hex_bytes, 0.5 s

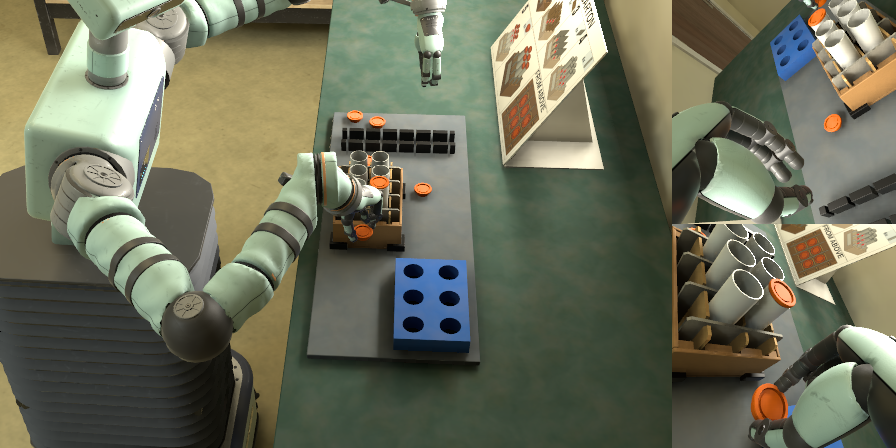R 28 1035 1094, 2 100 2, 75 -3 66, 17, tips 12 18 105, 13 58 105, 5 37 55. L 152 972 1437, 0 100 0, -20 0 98, 12, tips 12 -27 104, 20 -52 105, 5 -52 105. Base. Camera 1146, -1 68 73, 100 2 0

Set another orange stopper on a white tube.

B64A9F5B1800800800FE48008008008008008008008008007FD804802800800800D84800800800800800800800800800800800800
